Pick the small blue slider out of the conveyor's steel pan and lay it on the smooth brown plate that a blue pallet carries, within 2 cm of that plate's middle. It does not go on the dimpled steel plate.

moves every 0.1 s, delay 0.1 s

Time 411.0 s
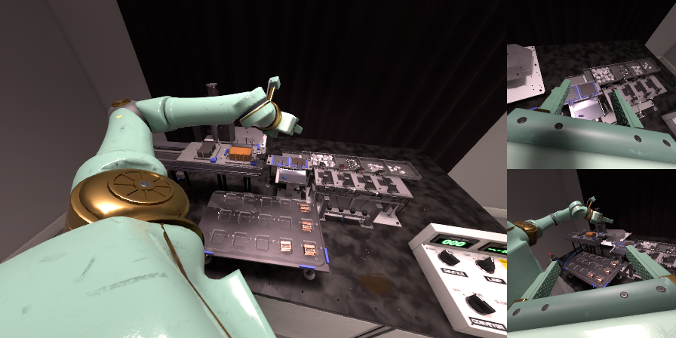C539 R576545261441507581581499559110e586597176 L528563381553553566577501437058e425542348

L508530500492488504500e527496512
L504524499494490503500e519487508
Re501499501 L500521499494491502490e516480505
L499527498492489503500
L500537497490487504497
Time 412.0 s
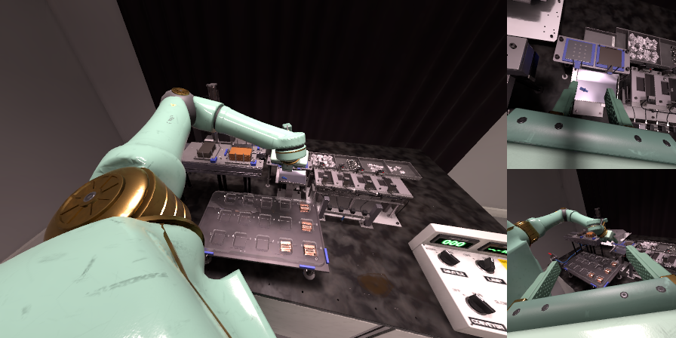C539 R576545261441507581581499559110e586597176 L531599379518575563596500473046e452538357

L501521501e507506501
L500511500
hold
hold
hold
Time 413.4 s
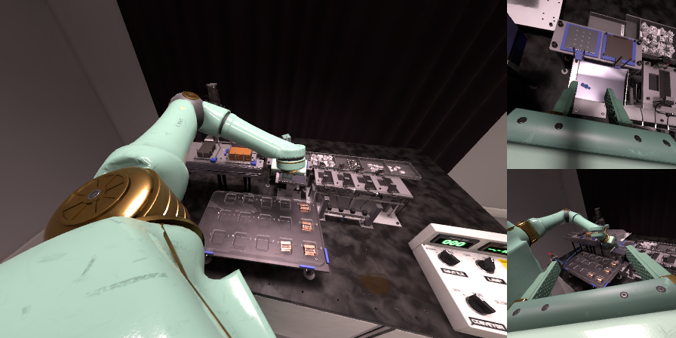C539 R576545261441507581581499559110e586597176 L531609380515577562597500476046e456540357

L498509512499500501460
L497512513499500501460
L498513509500500501487
L498512506
L499510503
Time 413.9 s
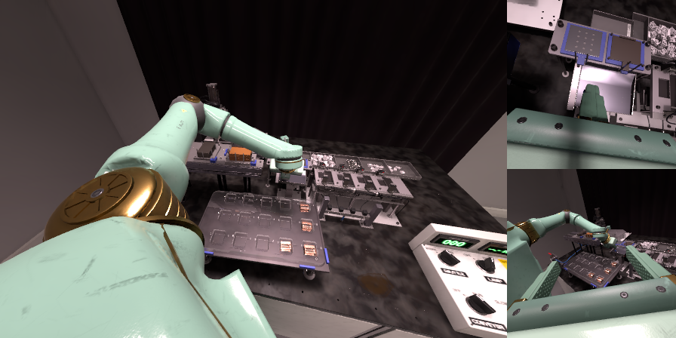C539 R576545261441507581581499559110e586597176 L530614385514578561597501477000e456542357

L499508502
L499506501
L500503500
hold
hold
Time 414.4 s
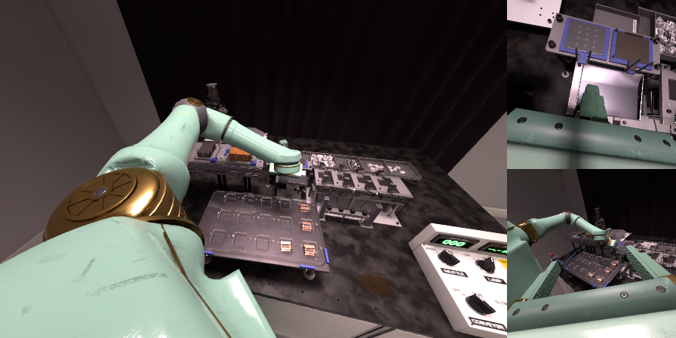C539 R576545261441507581581499559110e586597176 L530618386514578562597501477000e457543358

L503501499
L506501499
L507501499
L507501500
L507501500
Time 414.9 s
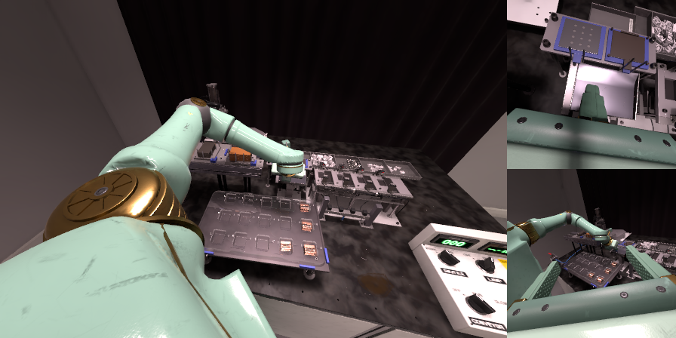C539 R576545261441507581581499559110e586597176 L532618386514578562597502477000e459543358

L507501500
L507501499
L507501499
L507501500
L506502500
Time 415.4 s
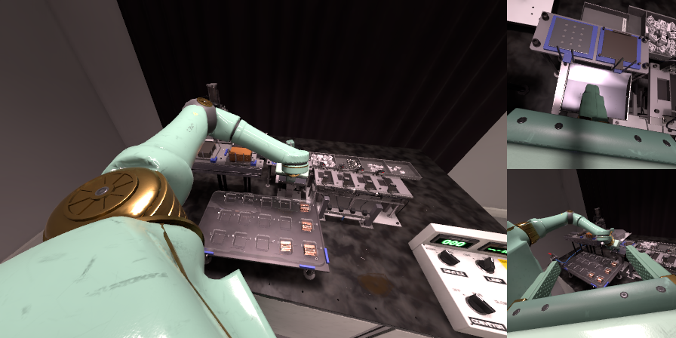C539 R576545261441507581581499559110e586597176 L536618386514578562597502477000e463543358

L504502500
L502501500
L500495499
L500489497
L499486494e496491500
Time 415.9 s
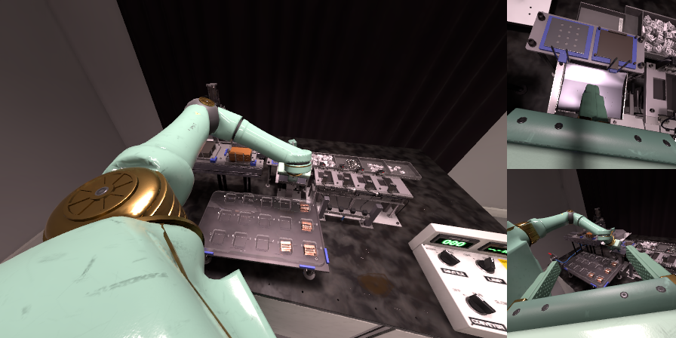C539 R576545261441507581581499559110e586597176 L537617385514578561597502476000e464543358

L497488491500500500540e496492500
L498493494500500500540e498495500
L499498498500500500527
hold
hold
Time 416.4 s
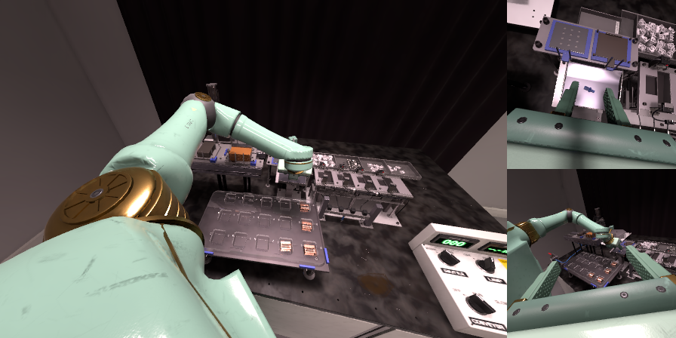C539 R576545261441507581581499559110e586597176 L537613383514578561597501476042e463540358

hold
hold
hold
L501500499
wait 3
L500501502499504500503
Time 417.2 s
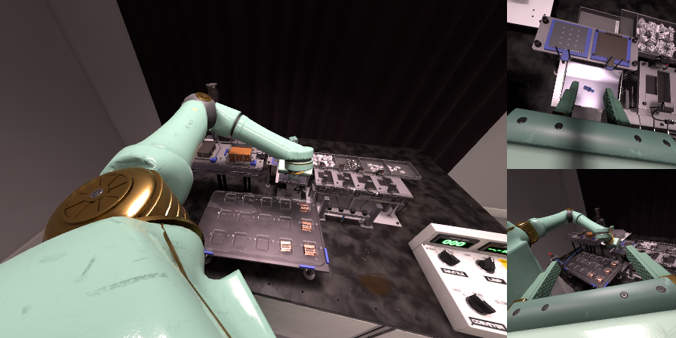C539 R576545261441507581581499559110e586597176 L537613382514578561597502476042e463540358

L500503503498508500493
L500505504498511500500
L500506504498513500500
L501506504499511500500
L501506504499508500500
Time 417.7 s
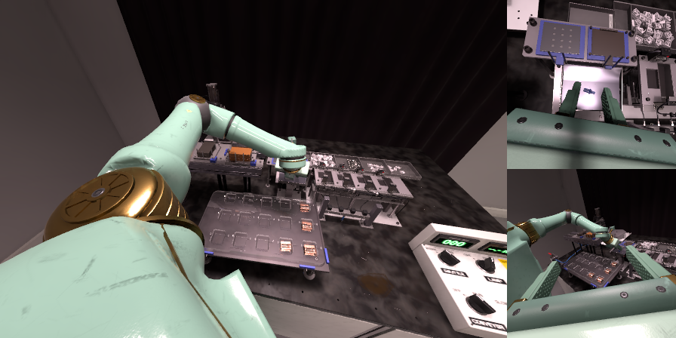C539 R576545261441507581581499559110e586597176 L537615384521579557593501464035e458542358

L501508503499505500500
L500508502
L500505501
hold
hold
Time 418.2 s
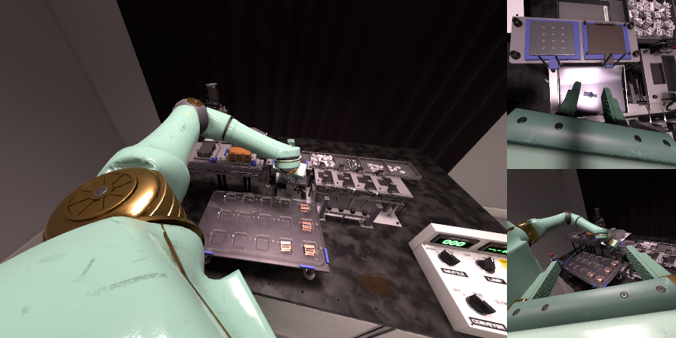C539 R576545261441507581581499559110e586597176 L538619385527580553589501455035e457543357

hold
L499500500500500500485
hold
hold
hold
L500494500
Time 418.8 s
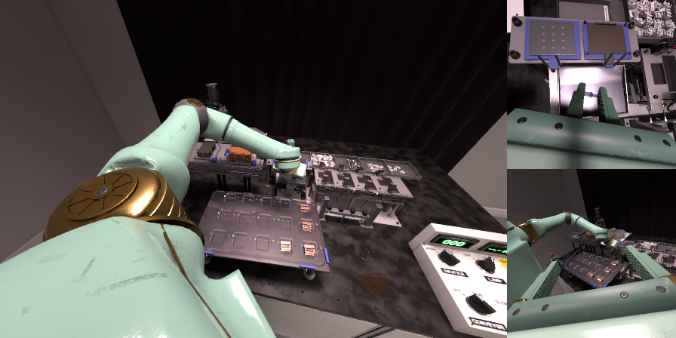C539 R576545261441507581581499559110e586597176 L538619386527580553589501455021e457544357

L501486500
L503476501
L505467504
L506466506e498485499
L506472506
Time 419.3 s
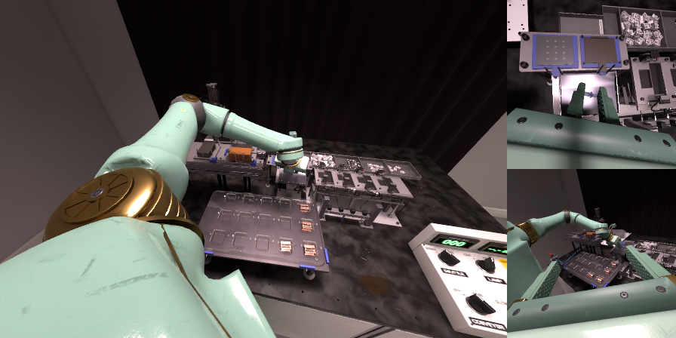C539 R576545261441507581581499559110e586597176 L539610386527580553589501455022e456541357

L504483504
L502493502
hold
hold
hold
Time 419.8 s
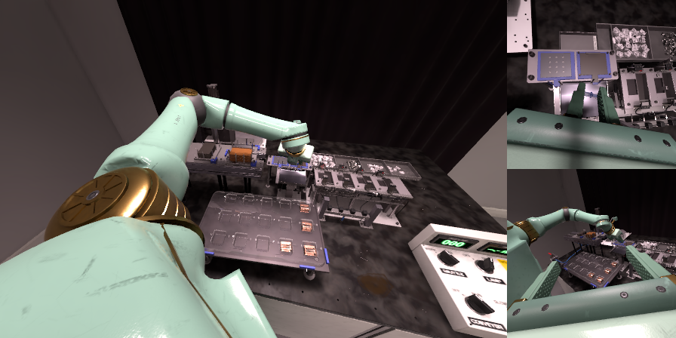C539 R577546261441507581581499559110e586597175 L541603389526580553589501455022e456538357

L504496508
L509494518
L513498527
L515505530
L512512525
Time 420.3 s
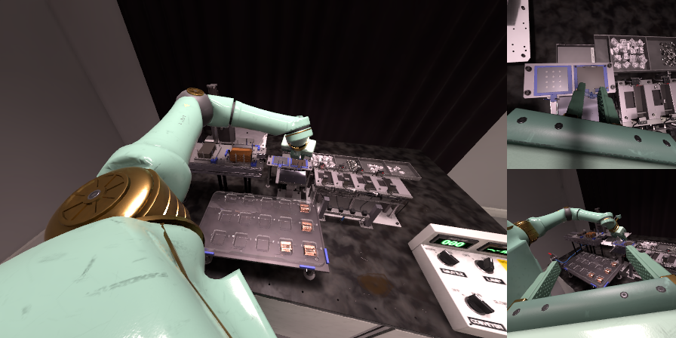C539 R577546261441507581581499559110e586597175 L546602397526581553589501455022e460538358

L508517518
L504517510
L503515505
L501512503
L501510502
